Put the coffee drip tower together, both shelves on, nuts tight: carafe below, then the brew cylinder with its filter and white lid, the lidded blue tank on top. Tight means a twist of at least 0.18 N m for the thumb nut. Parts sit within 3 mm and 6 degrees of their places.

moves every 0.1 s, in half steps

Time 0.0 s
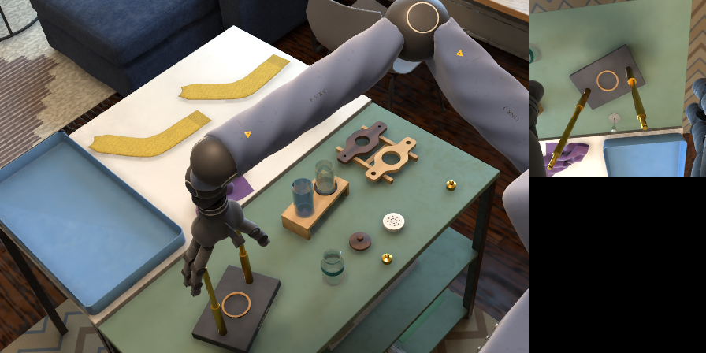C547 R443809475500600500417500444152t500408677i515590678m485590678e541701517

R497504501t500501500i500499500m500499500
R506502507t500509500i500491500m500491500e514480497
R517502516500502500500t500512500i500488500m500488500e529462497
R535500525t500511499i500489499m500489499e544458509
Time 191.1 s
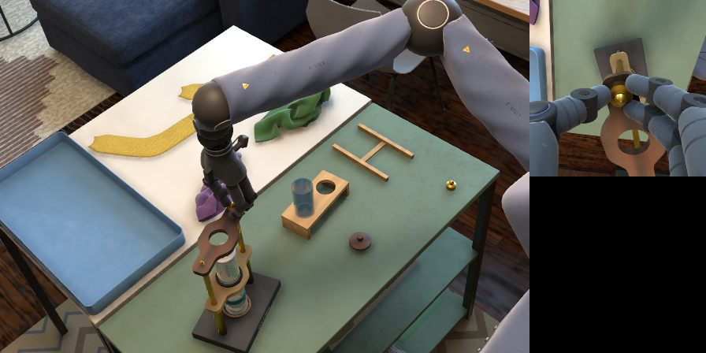C547 R444812517499600500573501432014t500481676i515517677m485518678e550709529

R497504503500532500500
R497506501500532500500
R497506501500530500500
R497504501500530500500
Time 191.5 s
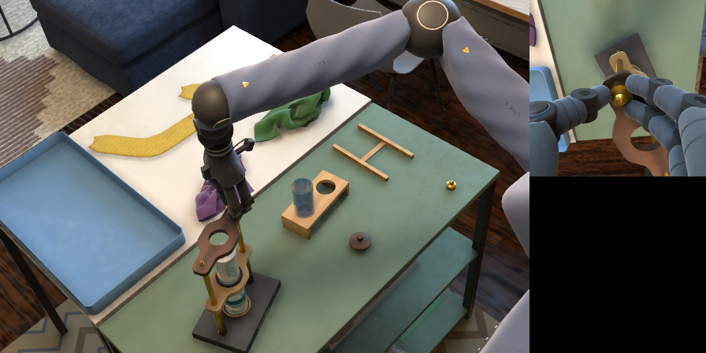C547 R444812517499600500555501417014t500481676i515517677m485518678e550711531

R497504501500532500500
R497506501500532500500
R497506501500532500500
R497506501501532498500
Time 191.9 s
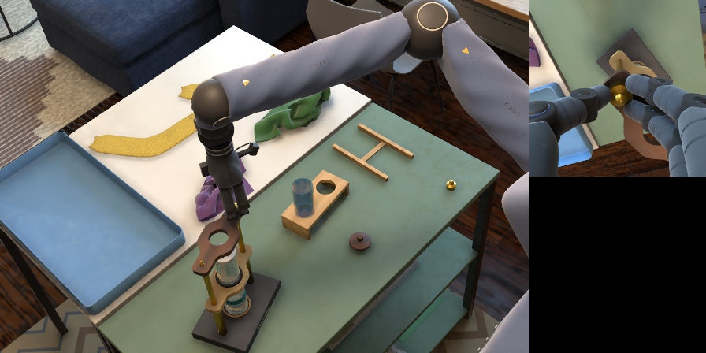C547 R444812517499600500533501406014t500481676i515517677m485518678e550713532

R497506501501532498500
R497504501500530500500
R497506501500530500500
R497506501500532500500
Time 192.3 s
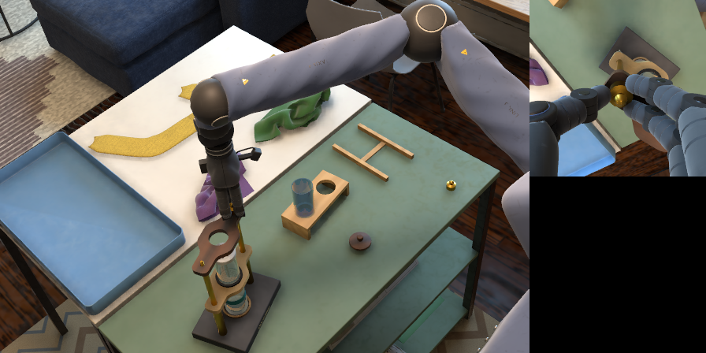C547 R444812517500600501510501401014t500481676i515517677m485518678e550716533

R497504501500532500500
R497506501500532500500
R497506501500532500500
R497504501500532500500
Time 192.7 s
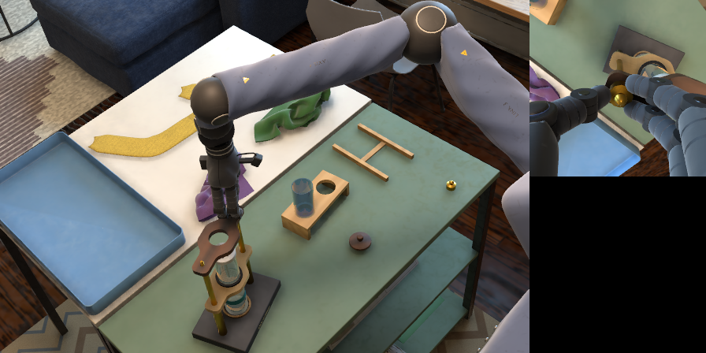C547 R444812517499600500486500401014t500481676i515517677m485518678e550718535

R497504501501532498500
R497506501501530498500
R497506501500530500500
R497506501500532500500
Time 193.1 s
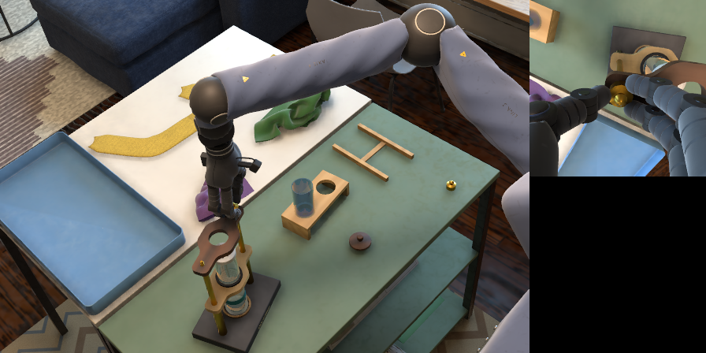C547 R444812517500600501463500407014t500481676i515517677m485518678e549720535

R497506501500532500500
R497504501500532500500
R497504501500532500500
R497506501501532498500
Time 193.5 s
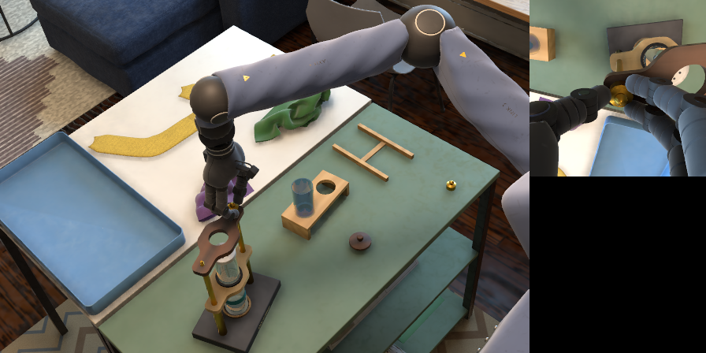C547 R445812517500600500442500419014t500481676i515518677m485518678e550721536

R497506501501532498500
R497504501500530500500
R497504501500530500500
R497506501500532500500
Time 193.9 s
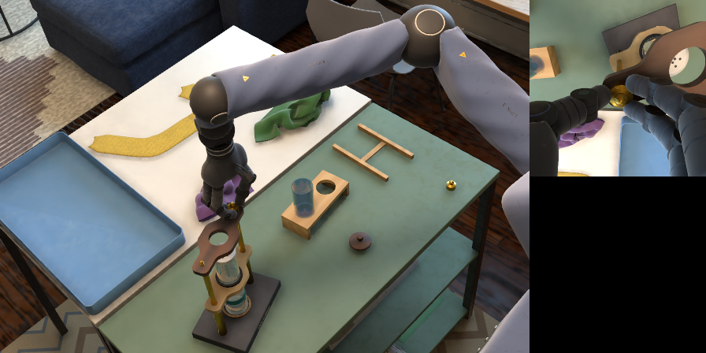C547 R445812517500600501425500434014t500481676i515518677m485518678e549721536

R497506501500532500500
R497504501500532500500
R497504501500532500500
R497506501498532499500
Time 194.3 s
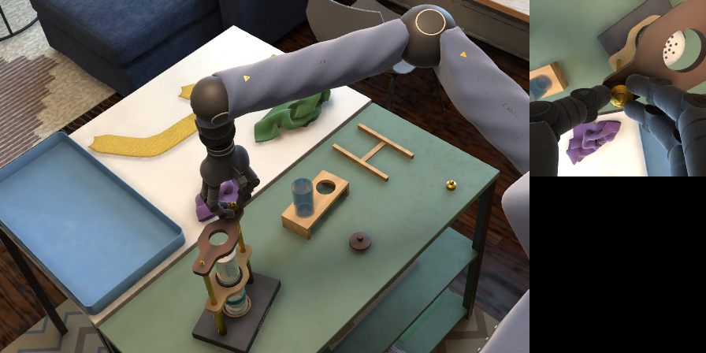C547 R445812517500600500411500455014t500481676i515518677m485518678e550721536

R497506501499532497500
R496504500501532498500
R496504499500530500500
R497506501500530500500
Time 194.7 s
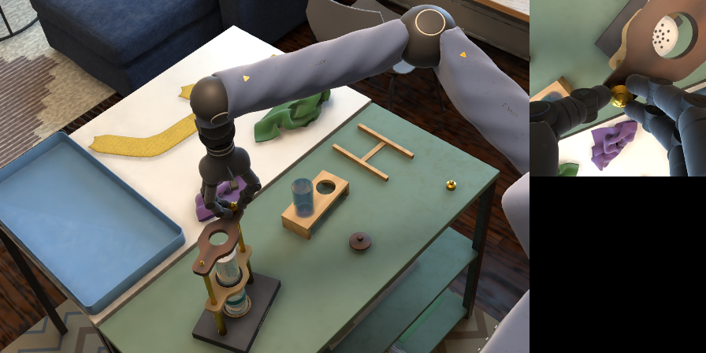C547 R445812517500600500403500477014t500482676i515518677m485518678e550721536

R497506501500532500500
R496506500501532498500
R496506500501532498500
R496504500500532500500
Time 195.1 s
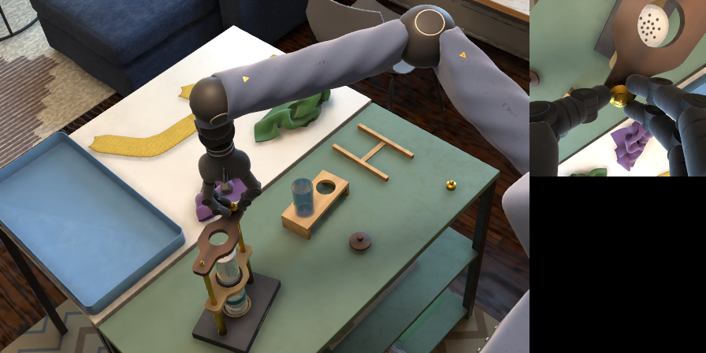C547 R445812517500600500400500501014t500481676i515518677m485518678e549721536

R497504501500532500500
R497506501500532500500
R496506500500532500500
R496504500498530499500
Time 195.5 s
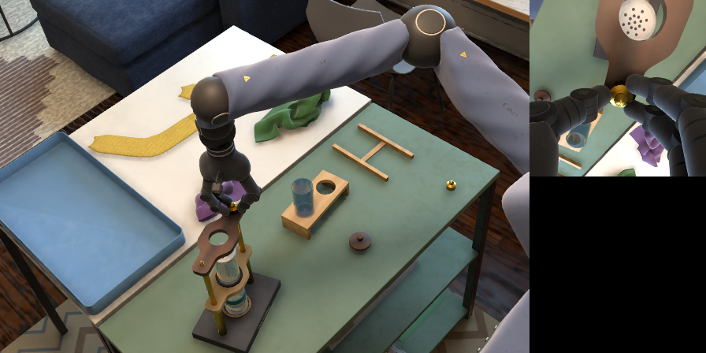C547 R445812516500600500403500525014t500481676i515518677m485518678e550721536

R496504500499530497500
R496506500501532498500
R496506500500526500500
R497506501500514500500
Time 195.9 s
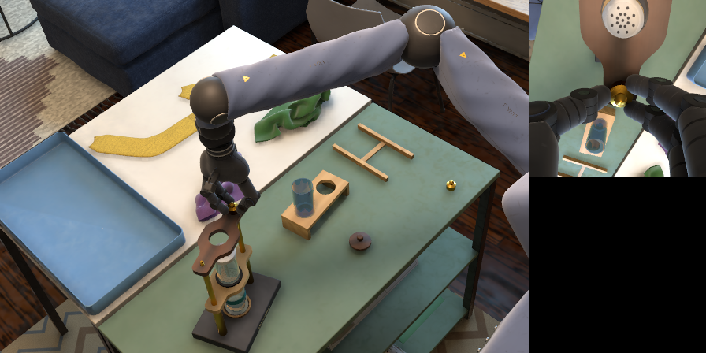C547 R445812516500600500410500544014t500481676i515518677m485518678e549721536

hold
hold
Rt500514495i500489497m500488496e509478495
R496504500t500505498i500496499m500495499
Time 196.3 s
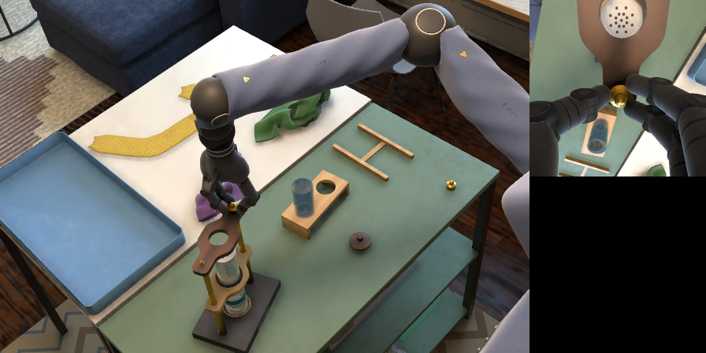C547 R445812516500600500410500544014t500481676i515518678m485518678e550720536

Rt500499500i500501500m500501500e509474493
Rt500498500i500502500m500502500
Rt500497500i500503500m500503500
Rt500497500i500504500m500504500
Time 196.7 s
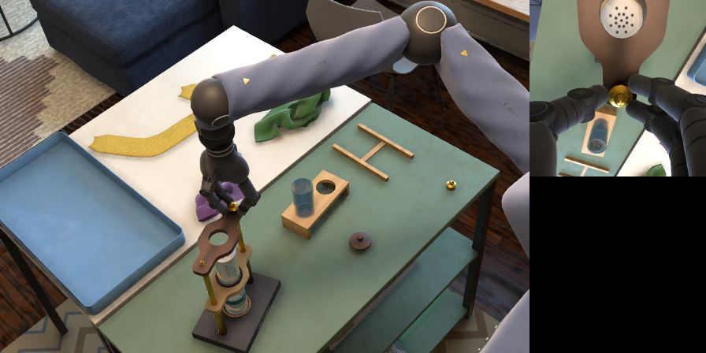C547 R445812516500600500410500544020t500478676i515520678m485521678e550718535

Rt500489500i500512500m500512500
Ri500510500m500510500
Rm500507500
hold
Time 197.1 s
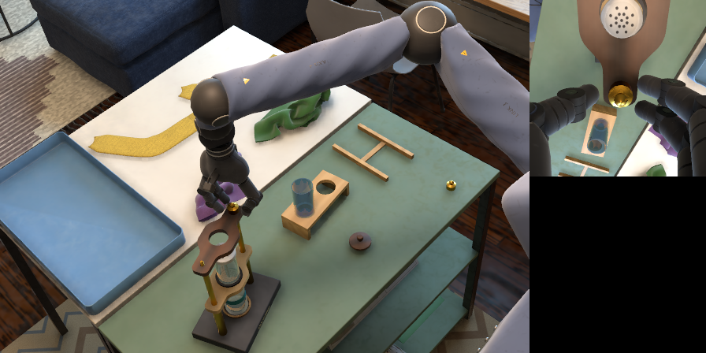C547 R445812516500600500410500544040t500468676i515530678m485531678e550718535

hold
Re510480497
R496502500e509472493
R496496500e511468489
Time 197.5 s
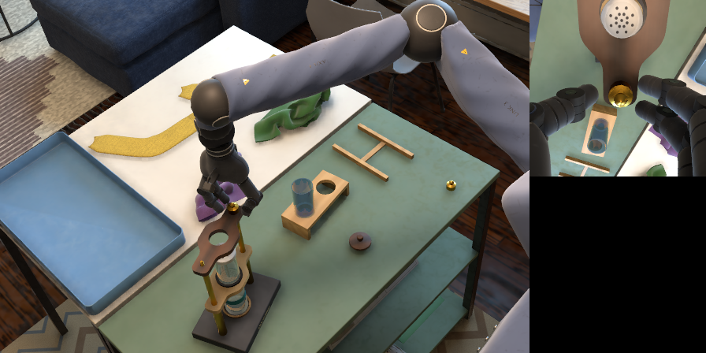C547 R445812516500600500410500544041t500468676i515531678m485531678e550716534

R496494500e512466487
R497492501500496500500e513464488
R497488501500492500500e513466490
R497488501500486500500e512478496
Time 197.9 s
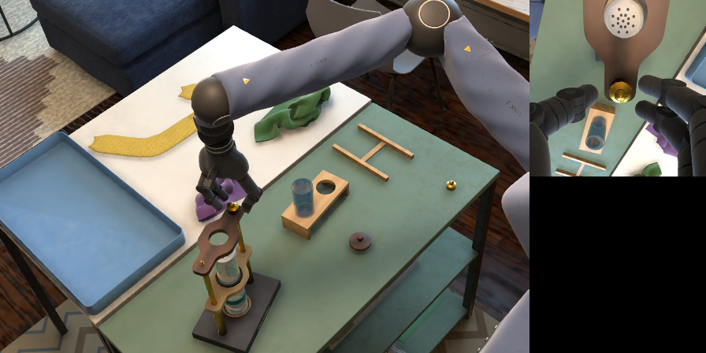C547 R445809516500600500408500540041t500468676i515531678m485531678e550710531

R496488500500480500500e512484498
R497488503500472500500
R497488503500464500500
R497492503500446500500
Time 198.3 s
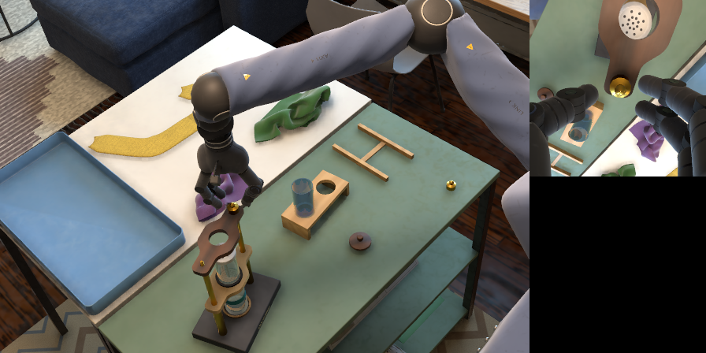C547 R445806516500600500401500517041t500468676i515531678m485531678e551708530

R496498500499426497500e509464482
R495504502499416497500
R494504504500414500500e512460481
R496504505500412500500
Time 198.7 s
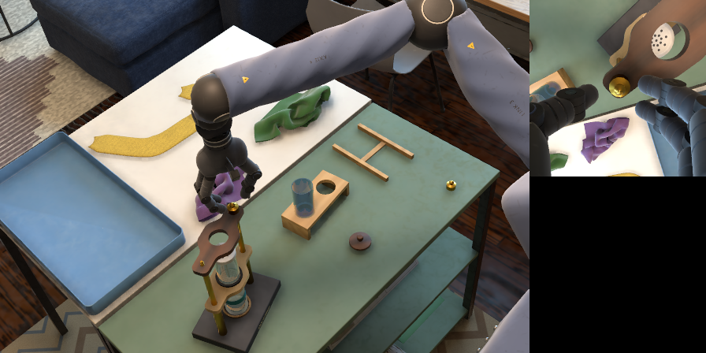C547 R445805517501600500410501456041t500468676i515531678m485531678e551703526

R497504503500412500500
R495504502500414500500e513460477
R494504504500414500500
R494502504500414500500
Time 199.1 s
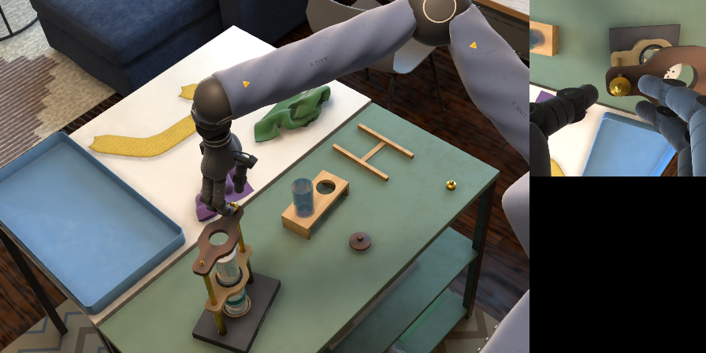C547 R445805517500600501456501410041t500468676i515531678m485531678e551696521

R495504502500414500500e513458473
R495504502500414500500
R496504500500414500500
R494502500499414502500
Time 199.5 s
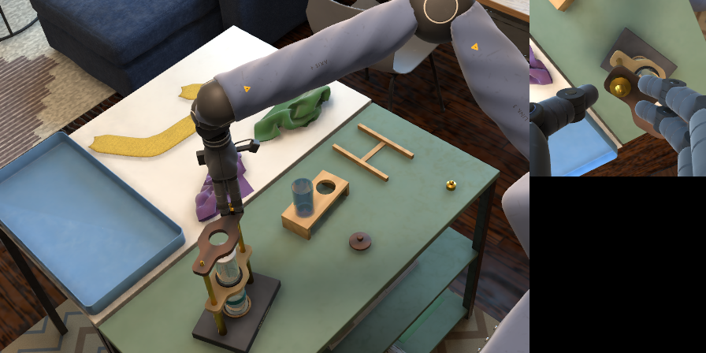C547 R444805517500600501520501402041t500468676i515531678m485531678e551690515

R496504500500414500500e513458467
R495502502500414500500
R494504500500414500500
R494504500500414500500e510458463
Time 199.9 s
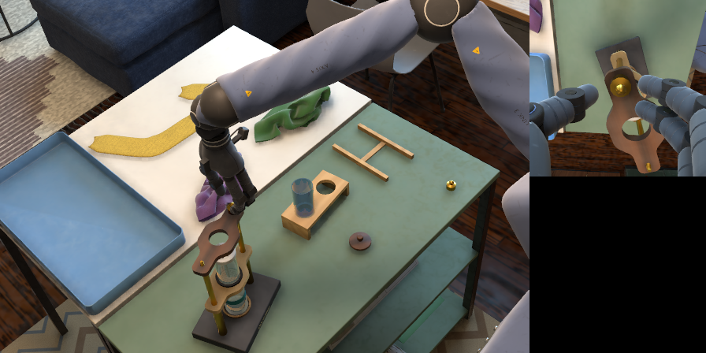C547 R444805517500600501575500434041t500468676i515531678m485531678e550685508

R496504499500414500500
R496502499499416502500
R496504500499416502500
R497502501500414500500e508462454
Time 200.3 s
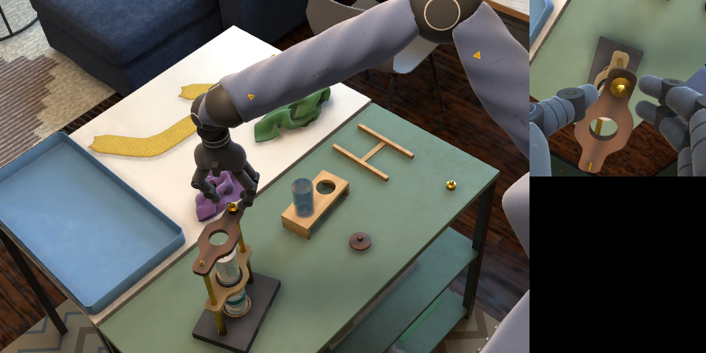C547 R443805516499600500600501493041t500468676i515531678m485531678e550679501

R496504499500414500500
R496502499500416500500
R498502499500418500500
R498504499500418500500e512476477
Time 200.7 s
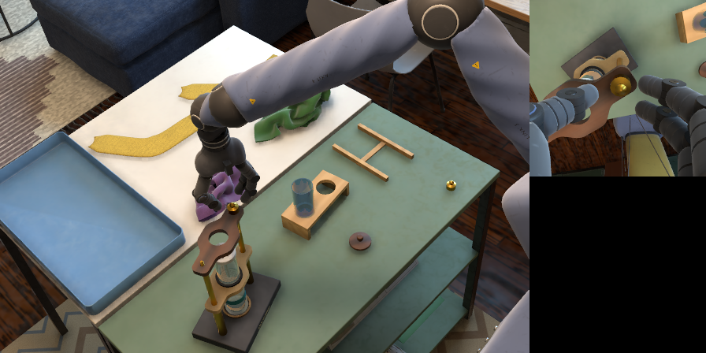C547 R444805516500600501584500554041t500468676i515531678m485531678e548675492

R499504502498418499500e514482491
R499508502498432499500e513486494
R497512501500450500500e513490501
R498516499500462500500e514494508
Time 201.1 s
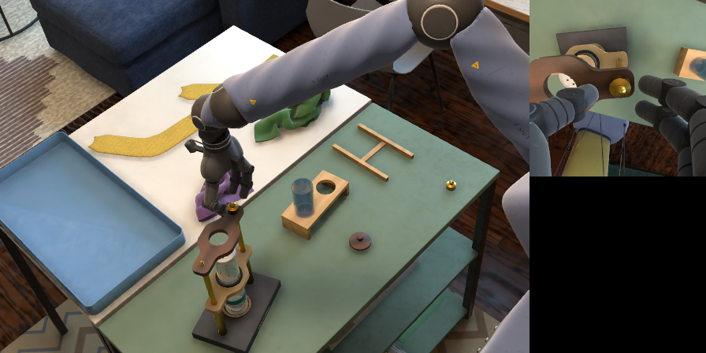C547 R444806515500600500551500586041t500468676i515531678m485531678e548675492

R498516499500468500500e513496510
R497518501500476500500e512496509
R497518501500482500500e510494506
R497516501500490500500e512494507
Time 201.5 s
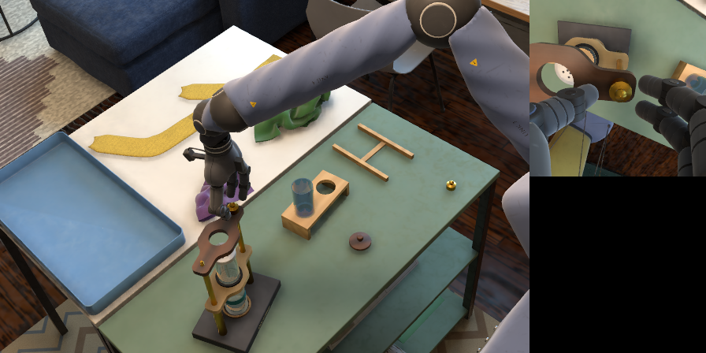C547 R444809515500600500536500593041t500468676i515531678m485531678e548677495

R497514501e513496510
R497510501e513494505
hold
hold
R496506500t500501500i500499500m500498500
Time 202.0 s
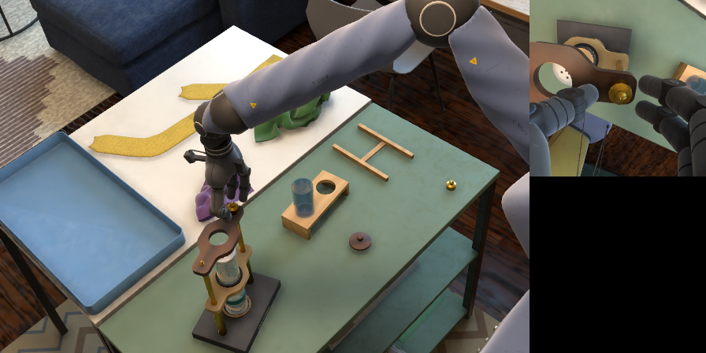C547 R444810515500600500535500594041t500468676i515531678m485531678e548679498

R496510500t500504500i500495500m500495500e512494509
R497510503m500495500e513498516
R499508504t500504500i500496500m500495500e514496512
R499508504t500504500i500496500m500495500
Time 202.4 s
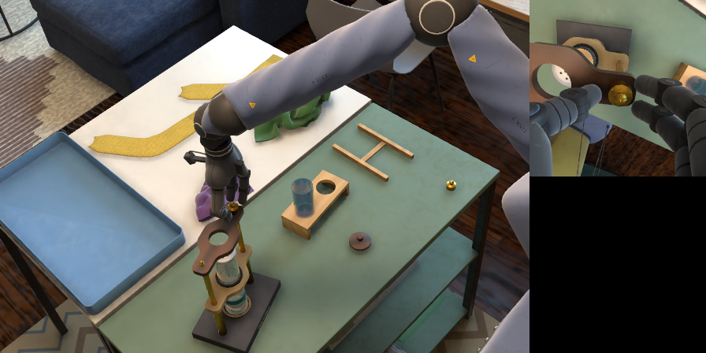C547 R444812516500600500535500594032t500471676i515527678m485526678e548681501

Rt500504500i500496500m500495500
Rt500504500i500496500m500495500
Rt500504500i500496500m500495500
Rt500504501i500496501m500495500
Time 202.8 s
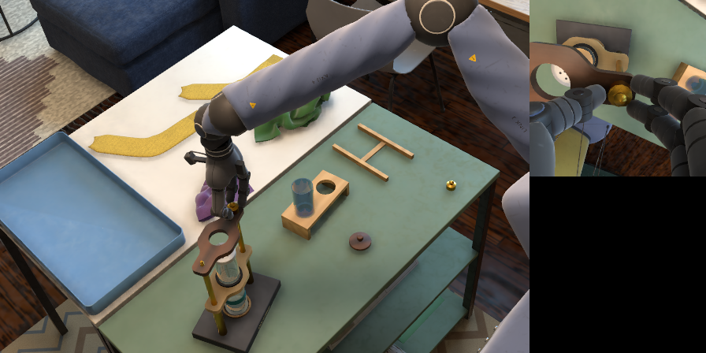C547 R444812516500600500535500594022t500476676i515522678m485521678e548681501

Rt500504501i500496501m500494500
Rt500504500i500495500m500500499
Rt500499499i500494499
Rt500505498i500496498m500495498
Rt500512496i500492497m500488497
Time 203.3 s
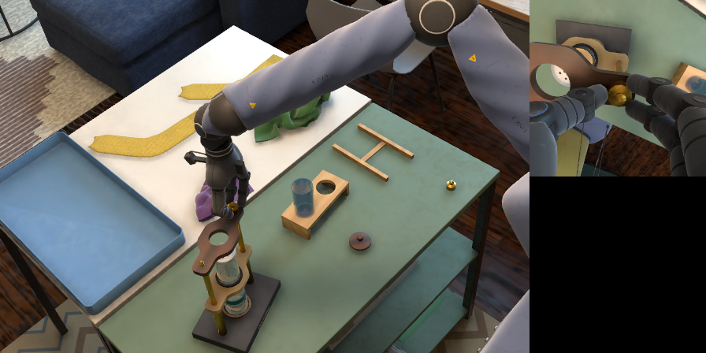C547 R444812516500600500535500594018t500478677i515518679m485519678e548681501

Rt500516494i500490496m500486496
Rm500488496
R497504501500502500500t500514495i500490496
R497504501500514500500
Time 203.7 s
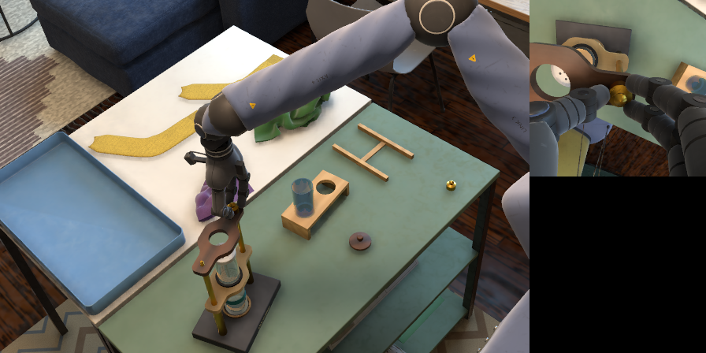C547 R444812516499600500537500593015t500480676i515517678m485517678e548681501

R497504501498526499500
R497504501498532499500
R497506501500534500500t500514494i500489496m500488495
R497506501500536500500t500513495i500490497m500488496
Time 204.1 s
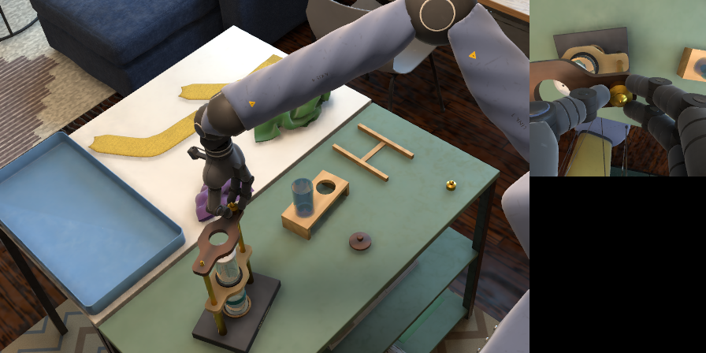C547 R444812516499600500558501581014t500480676i515517678m485517678e549683504

R497506501500536500500t500514494i500490496
R497506501500534500500t500516493i500488495m500487495
R497506501500534500500t500518493i500486495m500485495
R497506501498534499500t500519492m500484494
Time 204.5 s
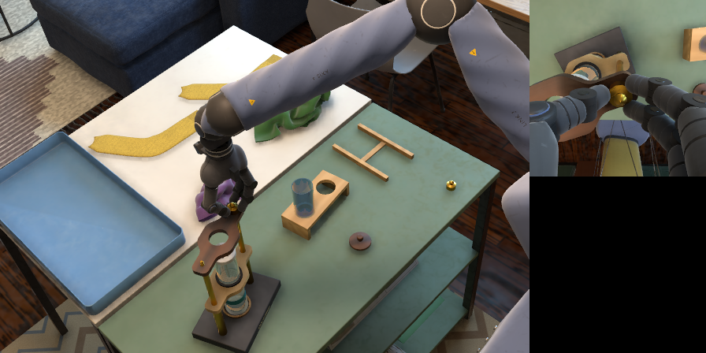C547 R444812516499600500577501564014t500480676i515517678m485517678e549685508

R497506501499534497500
R497506501501534498500
R497506501500534500500
R497506501500534500500
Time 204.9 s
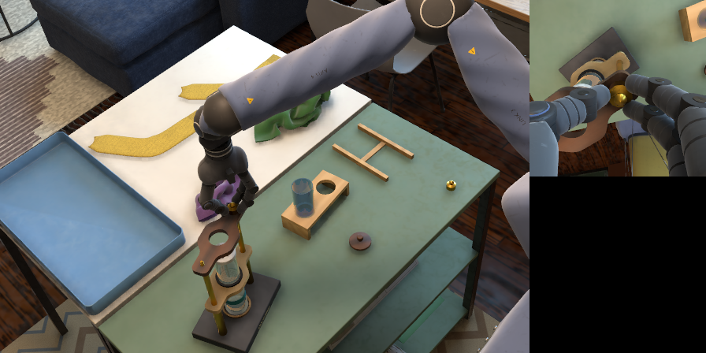C547 R444812516499600500591501542014t500480676i515517678m485517678e549688511

R497504501500534500500
R497506501500534500500
R497506501500534500500
R497506501500534500500t500517493i500488495m500486495
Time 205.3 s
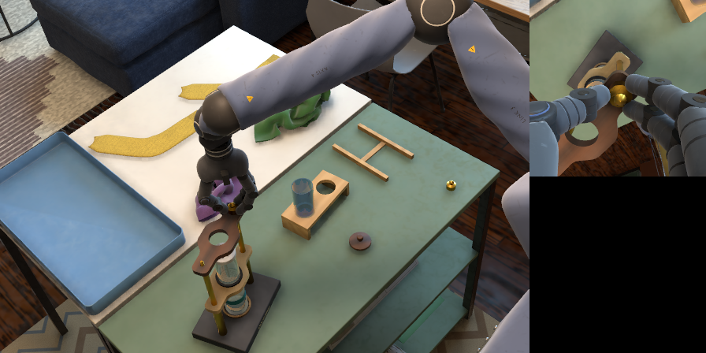C547 R444812516499600500598501517014t500480676i515517678m485517678e550690514

R497506501500534500500t500519492i500486495m500485495
R497504501498534499500
R497506501498534499500m500485494
R497506501500534500500
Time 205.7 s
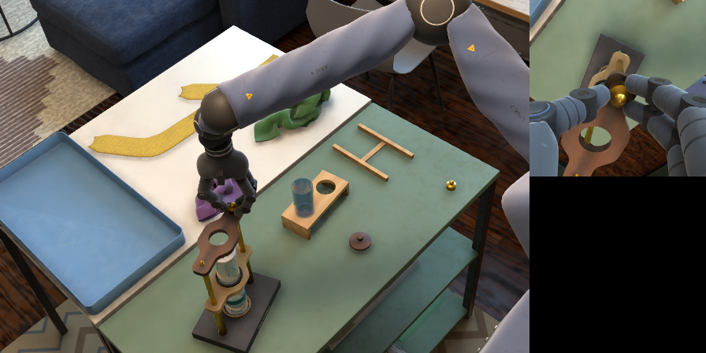C547 R444812516499600500600501492014t500480676i515517678m485517678e550693517

R497504501501534498500
R497506501501534498500
R497506501500534500500
R497506501500534500500
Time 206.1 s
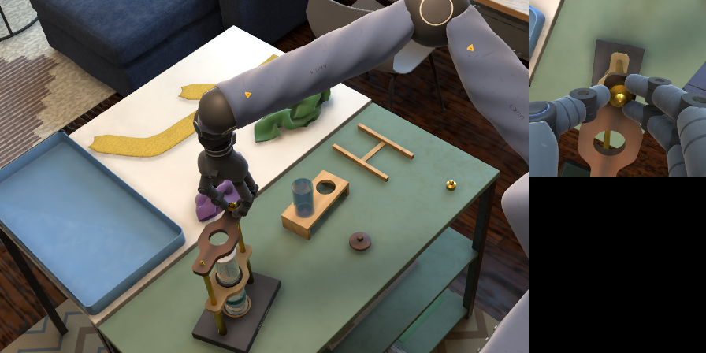C547 R444812516499600500594501467014t500480676i515517678m485517678e550696519

R497506501500534500500
R496506500500534500500
R497506501500534500500
R497504501500534500500
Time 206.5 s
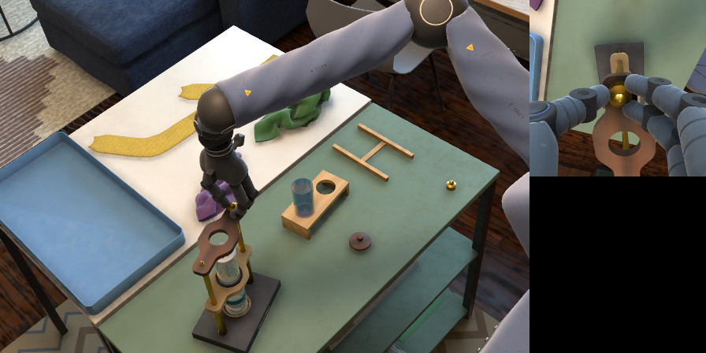C547 R444812517499600501583501444014t500480676i515516678m485517678e550698522

R497506501500534500500
R496506500500534500500
R497504501498534499500
R497504501498534499500
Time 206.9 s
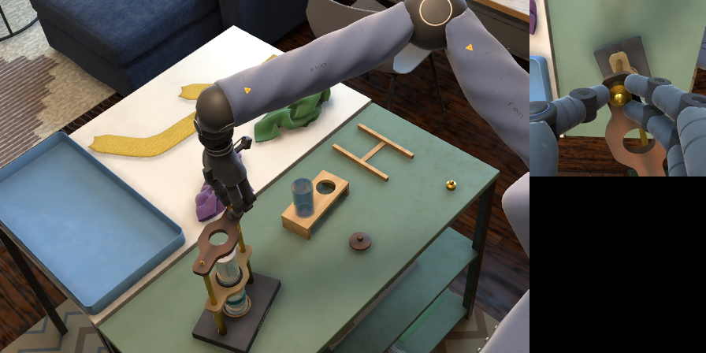C547 R444812517499600500565500424014t500480676i515517678m485517678e550701524

R496506500501534498500
R497506501501534498500
R496504499500534500500t500517493i500488495m500487495
R497506501500534500500t500519492i500487495m500485495
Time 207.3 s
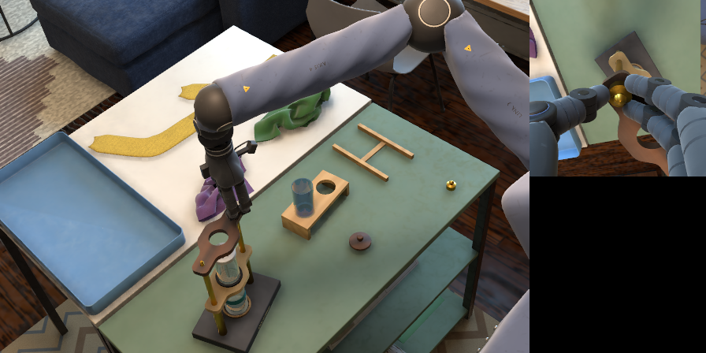C547 R444812517500600500544501410014t500480676i515517678m485517678e550704526

R497506501500534500500
R497506501500534500500m500485494
R496506500500534500500
R496506500500534500500
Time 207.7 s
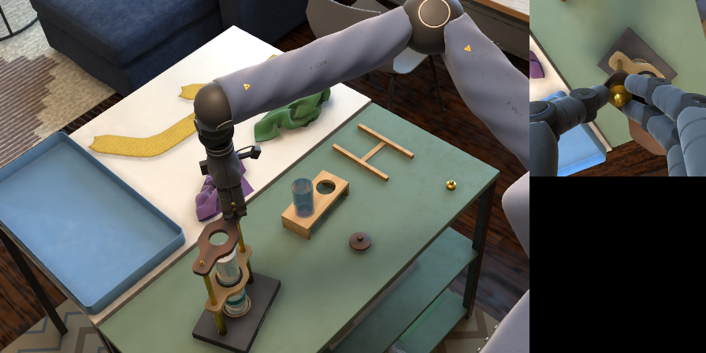C547 R444812517499600500519501402014t500480676i515517678m485517678e550707529

R496504500501534498500
R496504500501534498500
R496506500500534500500t500517493i500489496m500487495
R497506501500534500500t500518492i500488495m500486494
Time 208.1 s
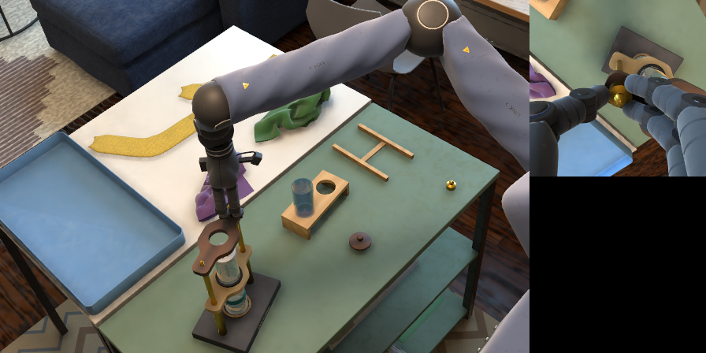C547 R444812517500600501494501400014t500480676i515517678m485517678e550710530

R497504501500534500500t500519492i500487495m500485494
R496504500500534500500
R496506500500534500500t500517493i500489496m500487495
R496506499500534500500t500514494i500491496m500489496
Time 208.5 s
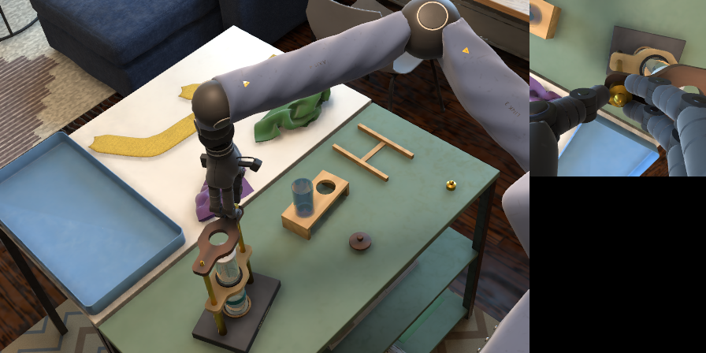C547 R444812517500600501468501405014t500480676i515517678m485517678e550713532

R496506499500534500500t500516494i500489496m500487496
R496506500500534500500t500519492i500488495m500486495
R496504500498532499500t500520492i500487495m500485494
R496506500499532497500
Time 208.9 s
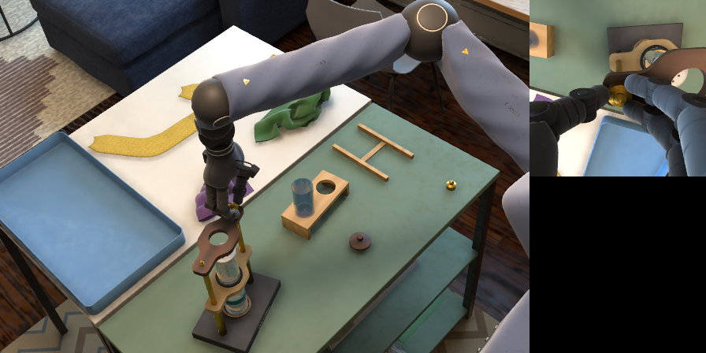C547 R445812517500600500446500416014t500480676i515517678m485517678e550715533

R496506500501534498500
R496506499500534500500
R496504500500534500500
R496504500500534500500
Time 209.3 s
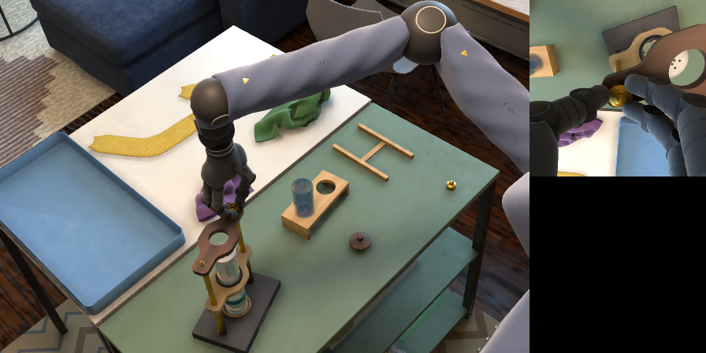C547 R445812517500600500426500433014t500480676i515517678m485517678e550718534

R496506499500534500500t500517493i500489496m500487495
R496506500500534500500t500518492i500488495m500486494
R496506500500534500500t500519492i500487495m500485494
R496506500500534500500
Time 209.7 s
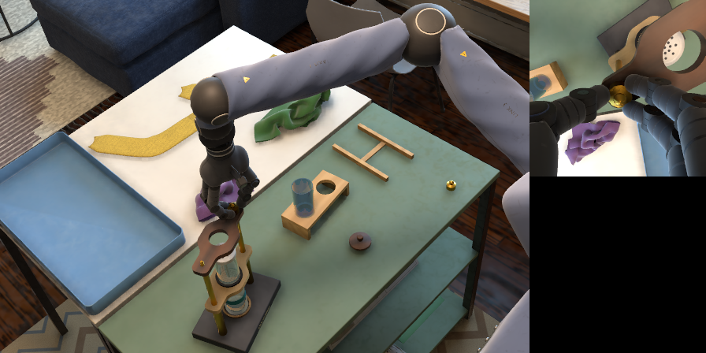C547 R445812517500600500411500454014t500480676i515517678m485517678e550720536

R496504500499534497500
R496504500499534497500
R496506500500534500500t500517493i500489496m500487495
R496506500500534500500t500518492i500488495m500486495
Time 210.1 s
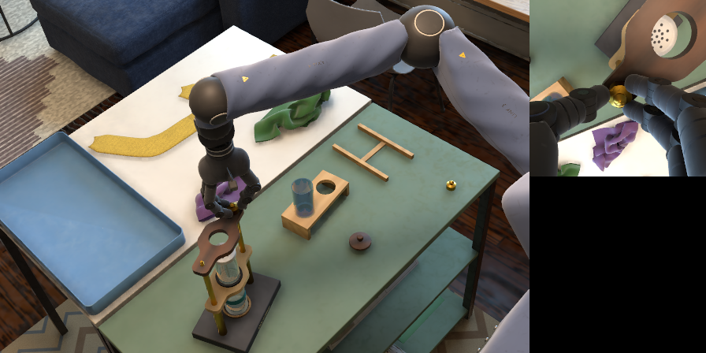C547 R445812517500600500402500478014t500480676i515517678m485517678e549721536

R496506500500534500500t500520491i500487495
R496504500500534500500m500485494
R496504500500534500500t500519492
R496506500500534500500t500517493i500489496m500487495
